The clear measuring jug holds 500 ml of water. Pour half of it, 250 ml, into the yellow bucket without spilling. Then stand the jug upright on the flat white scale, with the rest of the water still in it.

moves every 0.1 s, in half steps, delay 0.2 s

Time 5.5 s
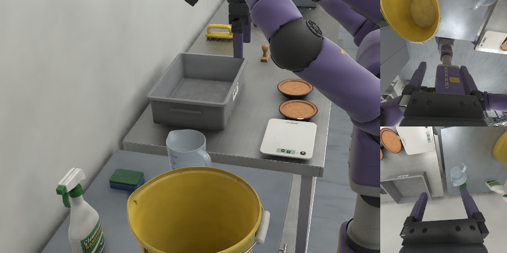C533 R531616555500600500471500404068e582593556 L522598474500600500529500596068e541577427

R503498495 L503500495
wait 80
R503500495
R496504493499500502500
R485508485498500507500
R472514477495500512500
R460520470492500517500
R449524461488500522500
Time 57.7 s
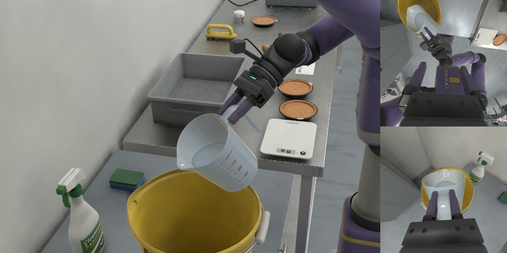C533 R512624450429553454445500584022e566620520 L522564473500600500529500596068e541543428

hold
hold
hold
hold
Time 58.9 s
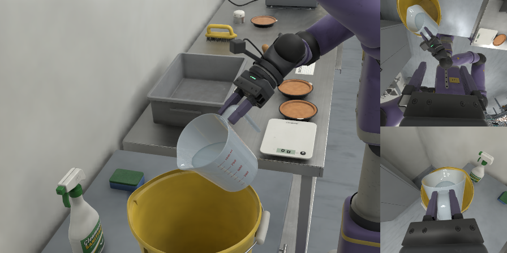C533 R512624450429553454445500584022e566620520 L522564473500600500529500596068e541543428

hold
hold
hold
hold
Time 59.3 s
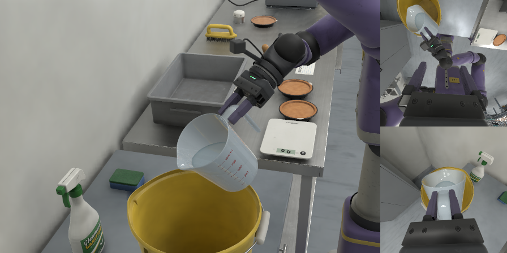C533 R512624450429553454445500584022e566620520 L522564473500600500529500596068e541543428

hold
hold
hold
hold
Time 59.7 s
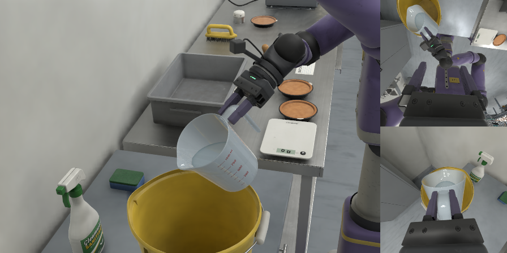C533 R512624450429553454445500584022e566620520 L522564473500600500529500596068e541543428

hold
hold
hold
hold
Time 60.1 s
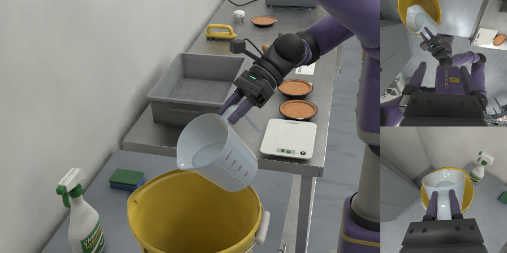C533 R512624450429553454445500584022e566620520 L522564473500600500529500596068e541543428

hold
hold
hold
hold
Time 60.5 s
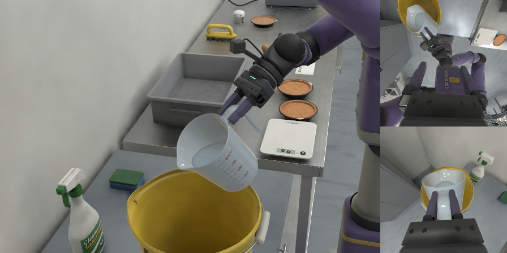C533 R512624450429553454445500584022e566620520 L522564473500600500529500596068e541543428

hold
hold
hold
hold
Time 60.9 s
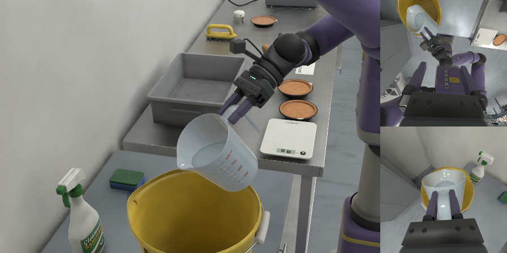C533 R512624450429553454445500584022e566620520 L522564473500600500529500596068e541543428

hold
hold
hold
hold
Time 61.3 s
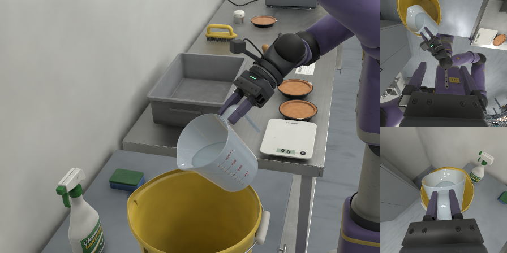C533 R512624450429553454445500584022e566620520 L522564473500600500529500596068e541543428

hold
hold
hold
hold
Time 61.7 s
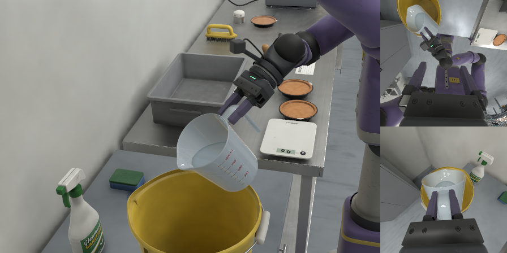C533 R512624450429553454445500584022e566620520 L522564473500600500529500596068e541543428

hold
hold
hold
hold
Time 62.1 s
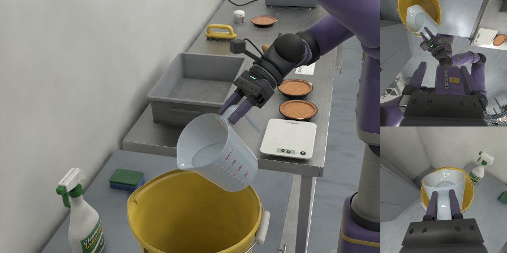C533 R512624450429553454445500584022e566620520 L522564473500600500529500596068e541543428

hold
hold
hold
hold
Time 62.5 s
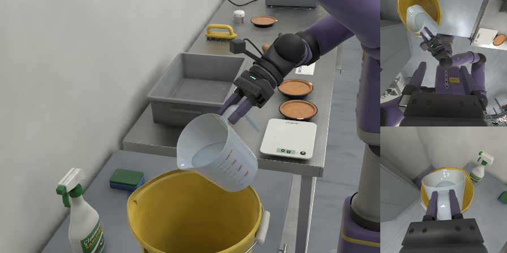C533 R512624450429553454445500584022e566620520 L522564473500600500529500596068e541543428

hold
hold
hold
hold
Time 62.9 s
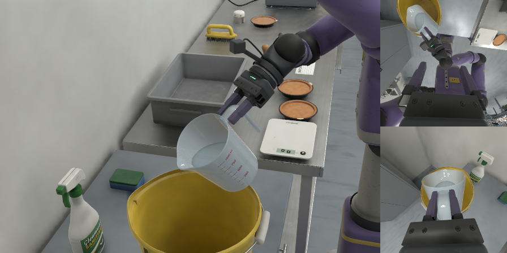C533 R512624450429553454445500584022e566620520 L522564473500600500529500596068e541543428

hold
hold
hold
hold
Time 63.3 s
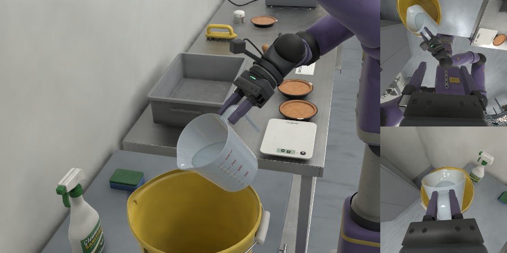C533 R512624450429553454445500584022e566620520 L522564473500600500529500596068e541543428

hold
hold
hold
hold
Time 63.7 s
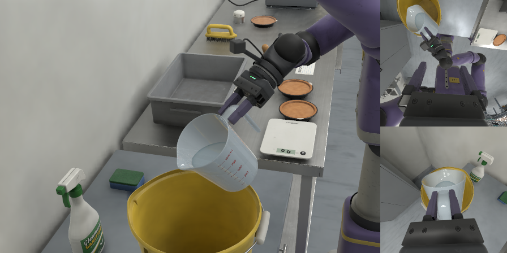C533 R512624450429553454445500584022e566620520 L522564473500600500529500596068e541543428

hold
hold
hold
hold
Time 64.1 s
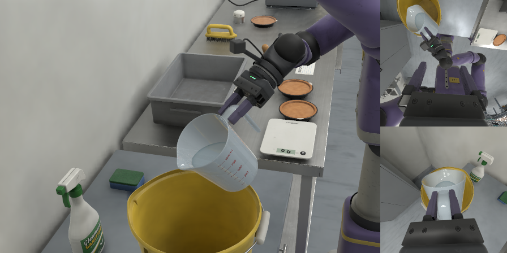C533 R512624450429553454445500584022e566620520 L522564473500600500529500596068e541543428

hold
hold
hold
hold
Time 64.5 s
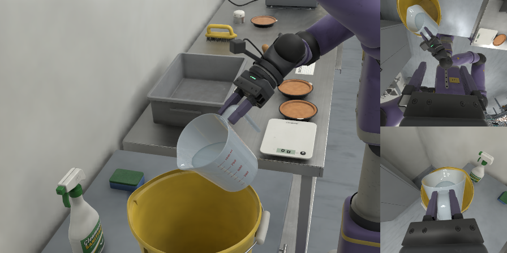C533 R512624450429553454445500584022e566620520 L522564473500600500529500596068e541543428

hold
hold
hold
hold
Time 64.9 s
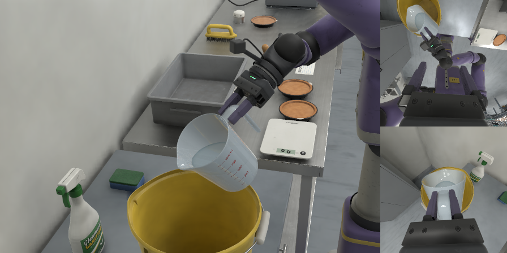C533 R512624450429553454445500584022e566620520 L522564473500600500529500596068e541543428

hold
hold
hold
hold
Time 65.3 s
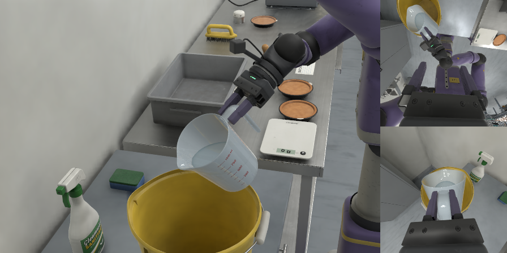C533 R512624450429553454445500584022e566620520 L522564473500600500529500596068e541543428

hold
hold
hold
hold
